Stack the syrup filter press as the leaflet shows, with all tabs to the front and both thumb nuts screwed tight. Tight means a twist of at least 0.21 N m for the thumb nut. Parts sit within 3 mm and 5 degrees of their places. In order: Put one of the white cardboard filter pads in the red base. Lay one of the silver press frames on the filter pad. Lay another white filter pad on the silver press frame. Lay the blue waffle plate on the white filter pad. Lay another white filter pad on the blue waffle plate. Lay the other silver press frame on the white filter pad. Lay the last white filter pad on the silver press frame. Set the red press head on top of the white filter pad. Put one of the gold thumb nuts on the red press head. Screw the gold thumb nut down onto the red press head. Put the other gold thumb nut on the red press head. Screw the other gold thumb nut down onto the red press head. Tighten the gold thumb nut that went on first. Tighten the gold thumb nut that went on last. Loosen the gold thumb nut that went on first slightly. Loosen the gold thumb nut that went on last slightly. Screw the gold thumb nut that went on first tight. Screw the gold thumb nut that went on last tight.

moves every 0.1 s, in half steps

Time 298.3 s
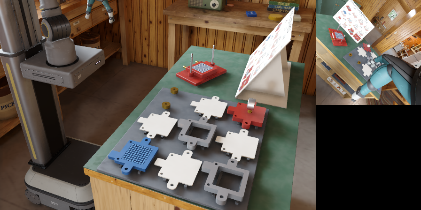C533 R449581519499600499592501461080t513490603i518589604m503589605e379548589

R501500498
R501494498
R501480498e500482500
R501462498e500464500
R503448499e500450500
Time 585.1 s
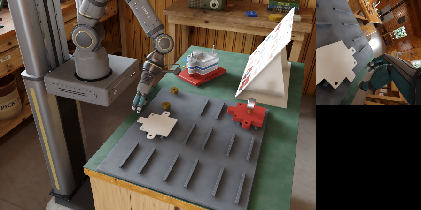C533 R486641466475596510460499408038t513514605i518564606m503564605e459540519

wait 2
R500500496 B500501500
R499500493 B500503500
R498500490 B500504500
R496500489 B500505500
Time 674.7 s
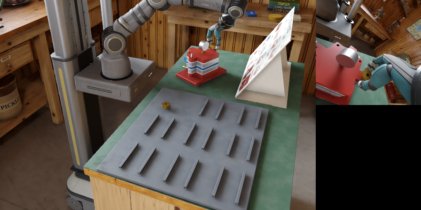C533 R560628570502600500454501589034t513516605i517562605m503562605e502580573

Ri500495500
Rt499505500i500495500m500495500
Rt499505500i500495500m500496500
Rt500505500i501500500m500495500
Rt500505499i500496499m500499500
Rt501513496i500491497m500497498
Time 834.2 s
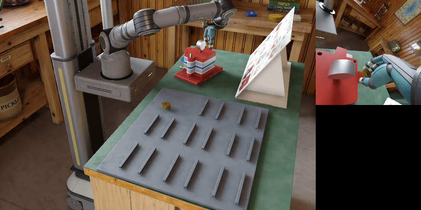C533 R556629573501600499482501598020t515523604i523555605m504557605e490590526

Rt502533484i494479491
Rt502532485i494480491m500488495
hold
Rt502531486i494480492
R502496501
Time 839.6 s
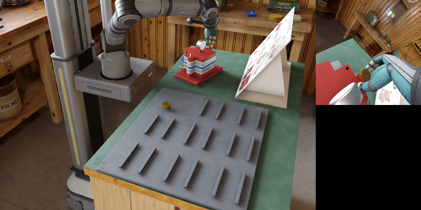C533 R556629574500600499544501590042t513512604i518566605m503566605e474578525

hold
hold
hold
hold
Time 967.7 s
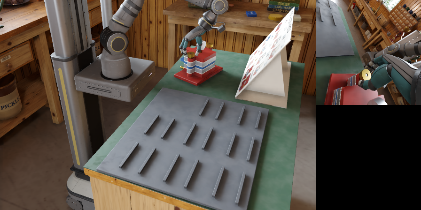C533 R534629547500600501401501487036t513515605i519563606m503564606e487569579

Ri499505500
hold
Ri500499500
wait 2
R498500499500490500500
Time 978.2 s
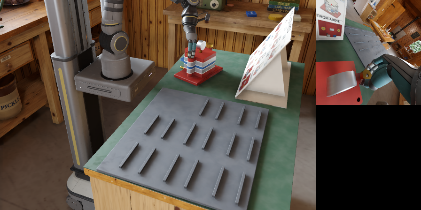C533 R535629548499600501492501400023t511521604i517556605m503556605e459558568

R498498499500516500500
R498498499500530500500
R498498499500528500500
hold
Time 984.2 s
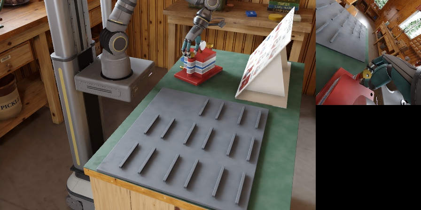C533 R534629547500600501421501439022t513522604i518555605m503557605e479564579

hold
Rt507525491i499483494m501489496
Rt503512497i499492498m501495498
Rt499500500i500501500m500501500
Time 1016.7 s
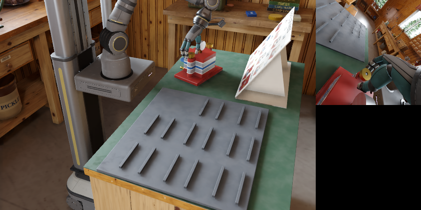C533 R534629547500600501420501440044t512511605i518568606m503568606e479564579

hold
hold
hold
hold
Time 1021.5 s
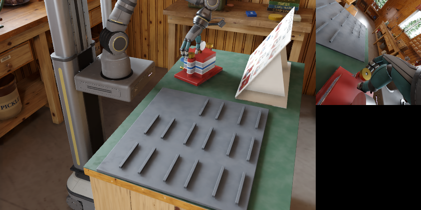C533 R534629547500600501420501440044t512511605i518568606m503568606e479564579

hold
hold
hold
hold
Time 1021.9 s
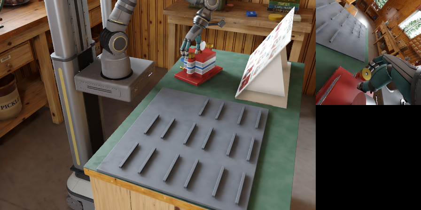C533 R534629547500600501420501440044t512511605i518568606m503568606e479564579

hold
hold
hold
hold
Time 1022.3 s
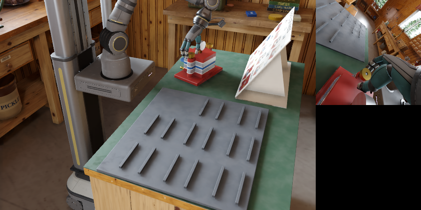C533 R534629547500600501420501440044t512511605i518568606m503568606e479564579

hold
hold
hold
hold
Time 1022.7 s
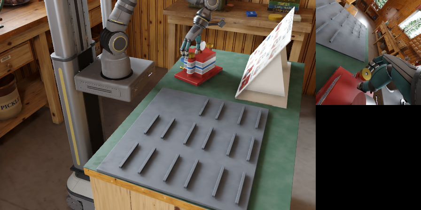C533 R534629547500600501420501440044t512511605i518568606m503568606e479564579

hold
hold
hold
hold
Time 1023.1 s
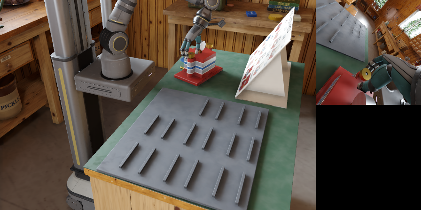C533 R534629547500600501420501440044t512511605i518568606m503568606e479564579

hold
hold
hold
hold
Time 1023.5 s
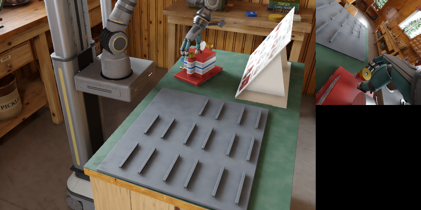C533 R534629547500600501420501440044t512511605i518568606m503568606e479564579

hold
hold
hold
hold
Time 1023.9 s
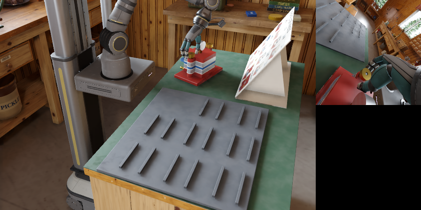C533 R534629547500600501420501440044t512511605i518568606m503568606e479564579

hold
hold
hold
hold
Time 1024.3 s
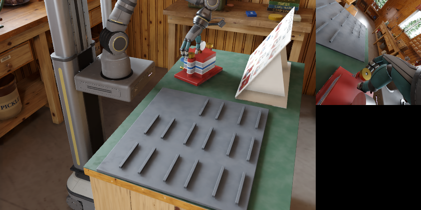C533 R534629547500600501420501440044t512511605i518568606m503568606e479564579

hold
hold
hold
hold
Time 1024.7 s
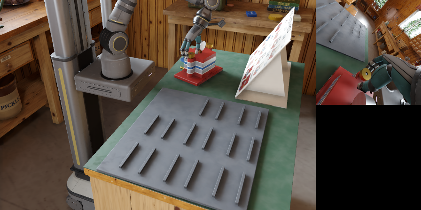C533 R534629547500600501420501440044t512511605i518568606m503568606e479564579

hold
hold
hold
hold
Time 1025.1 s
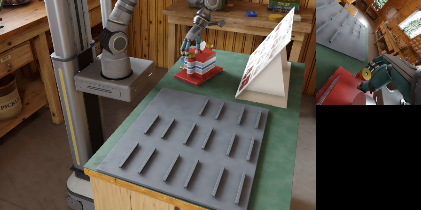C533 R534629547500600501420501440044t512511605i518568606m503568606e479564579

hold
hold
hold
hold
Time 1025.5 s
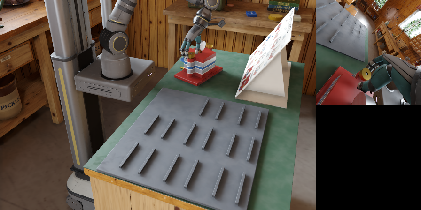C533 R534629547500600501420501440044t512511605i518568606m503568606e479564579

hold
hold
hold
hold
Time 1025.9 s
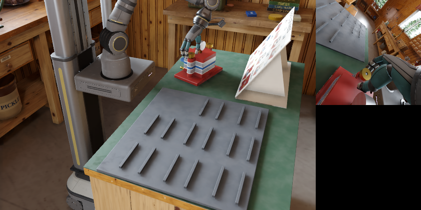C533 R534629547500600501420501440044t512511605i518568606m503568606e479564579

hold
hold
hold
hold
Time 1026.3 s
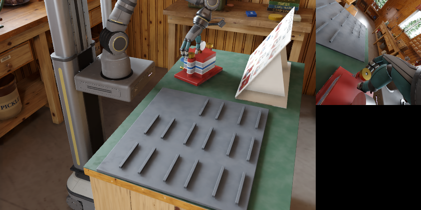C533 R534629547500600501420501440044t512511605i518568606m503568606e479564579

hold
hold
hold
hold
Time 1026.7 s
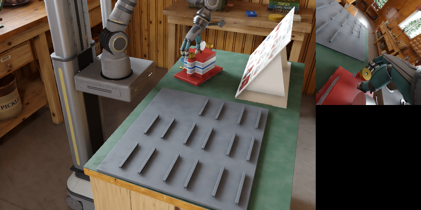C533 R534629547500600501420501440044t512511605i518568606m503568606e479564579

hold
hold
hold
hold
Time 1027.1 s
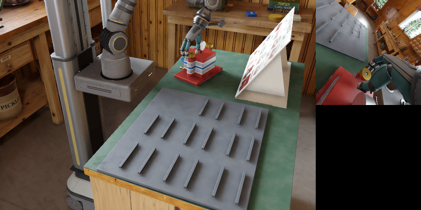C533 R534629547500600501420501440044t512511605i518568606m503568606e479564579

hold
hold
hold
hold
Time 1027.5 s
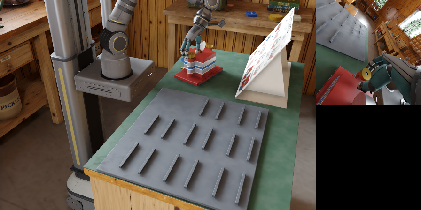C533 R534629547500600501420501440044t512511605i518568606m503568606e479564579

hold
hold
hold
hold
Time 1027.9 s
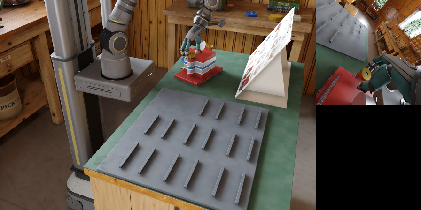C533 R534629547500600501420501440044t512511605i518568606m503568606e479564579

hold
hold
hold
hold
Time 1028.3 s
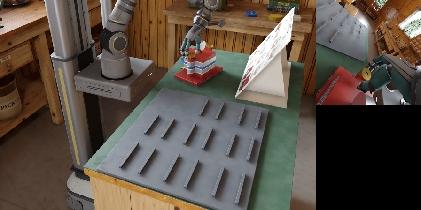C533 R534629547500600501420501440044t512511605i518568606m503568606e479564579

hold
hold
hold
hold
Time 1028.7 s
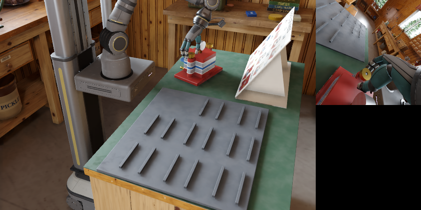C533 R534629547500600501420501440044t512511605i518568606m503568606e479564579

hold
hold
hold
hold
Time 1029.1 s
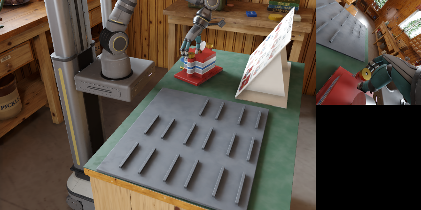C533 R534629547500600501420501440044t512511605i518568606m503568606e479564579

hold
hold
hold
hold
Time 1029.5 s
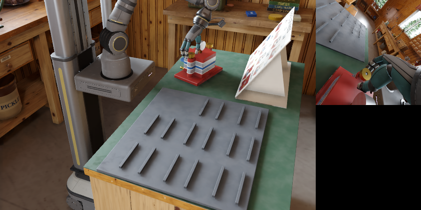C533 R534629547500600501420501440044t512511605i518568606m503568606e479564579

hold
hold
hold
hold
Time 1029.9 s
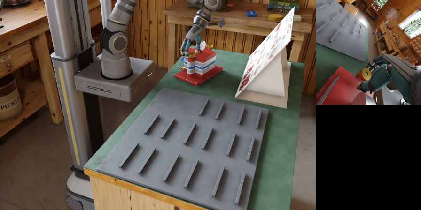C533 R534629547500600501420501440044t512511605i518568606m503568606e479564579

hold
hold
hold
hold
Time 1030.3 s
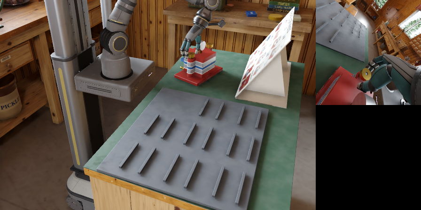C533 R534629547500600501420501440044t512511605i518568606m503568606e479564579

hold
hold
hold
hold
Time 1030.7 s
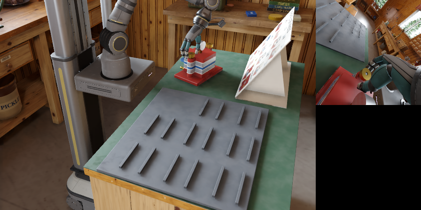C533 R534629547500600501420501440044t512511605i518568606m503568606e479564579

hold
hold
hold
hold
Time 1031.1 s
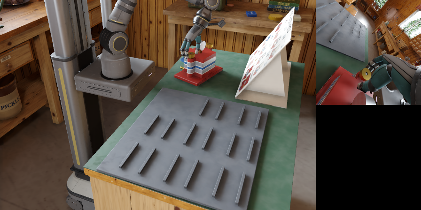C533 R534629547500600501420501440044t512511605i518568606m503568606e479564579

hold
hold
hold
hold
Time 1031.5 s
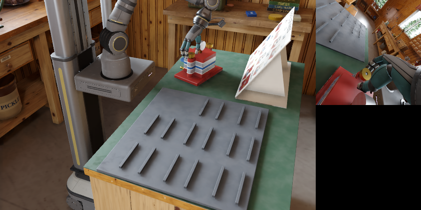C533 R534629547500600501420501440044t512511605i518568606m503568606e479564579

hold
hold
hold
hold
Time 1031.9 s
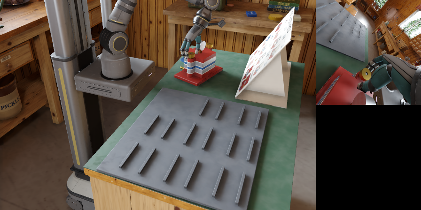C533 R534629547500600501420501440044t512511605i518568606m503568606e479564579

hold
hold
hold
hold
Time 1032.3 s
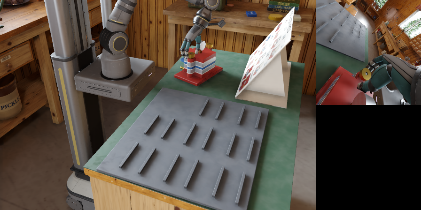C533 R534629547500600501420501440044t512511605i518568606m503568606e479564579

hold
hold
hold
hold
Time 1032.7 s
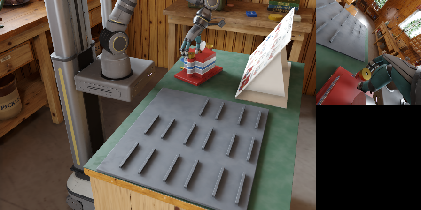C533 R534629547500600501420501440044t512511605i518568606m503568606e479564579

hold
hold
hold
hold
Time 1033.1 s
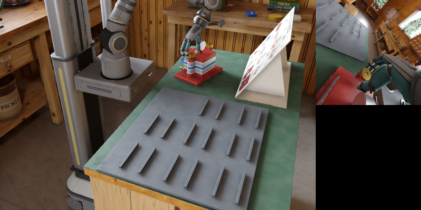C533 R534629547500600501420501440044t512511605i518568606m503568606e479564579

hold
hold
hold
hold
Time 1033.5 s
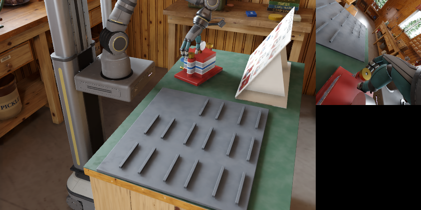C533 R534629547500600501420501440044t512511605i518568606m503568606e479564579

hold
hold
hold
hold
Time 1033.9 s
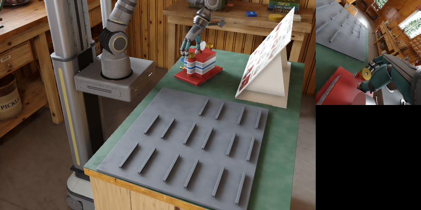C533 R534629547500600501420501440044t512511605i518568606m503568606e479564579

hold
hold
hold
hold
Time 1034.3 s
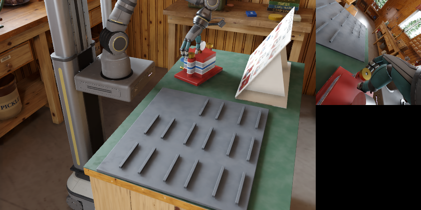C533 R534629547500600501420501440044t512511605i518568606m503568606e479564579

hold
hold
hold
hold
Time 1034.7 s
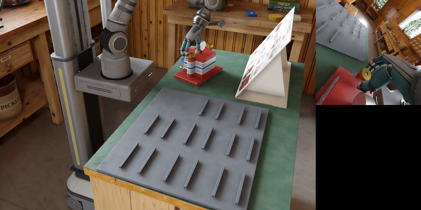C533 R534629547500600501420501440044t512511605i518568606m503568606e479564579

hold
hold
hold
hold
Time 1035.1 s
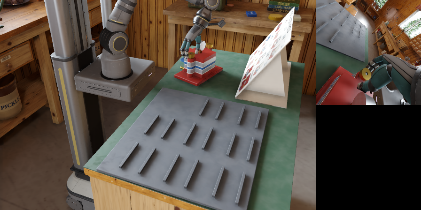C533 R534629547500600501420501440044t512511605i518568606m503568606e479564579

hold
hold
hold
hold
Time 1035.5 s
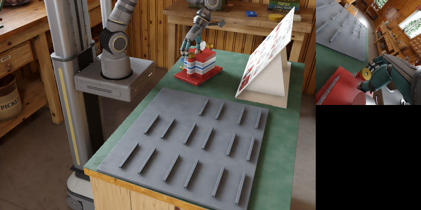C533 R534629547500600501420501440044t512511605i518568606m503568606e479564579

hold
hold
hold
hold
